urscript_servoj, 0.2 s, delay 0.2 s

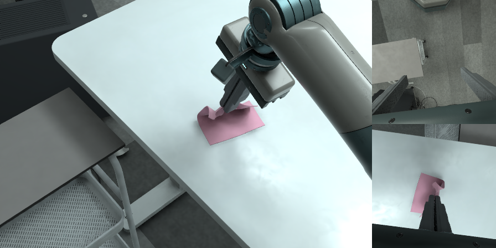R joints -32 70 51 99 75 -88 90, 429 -737 808, 34 -4 -94, 93 -12 35, 2. L joints 89 -11 -51 44 59 -116 48, 719 -81 955, 0 0 -100, 0 100 0, 128. Torso joints 556. Camera 70 -341 1370, 50 -41 -76, -65 -76 -2
servoj([-0.5636, 1.2200, 0.8829, 1.7234, 1.3056, -1.5344, 1.5677]) # right
rq_move(251) # right
servoj([1.5572, -0.1911, -0.8884, 0.7741, 1.0329, -2.0174, 0.8344]) # left
rq_move(0) # left
set_torso([0.556])

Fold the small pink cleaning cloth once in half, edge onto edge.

servoj([-0.5803, 1.1908, 0.9004, 1.7788, 1.2513, -1.5572, 1.6549]) # right
rq_move(247) # right
servoj([1.5566, -0.1905, -0.8882, 0.7767, 1.0329, -2.0181, 0.8359]) # left
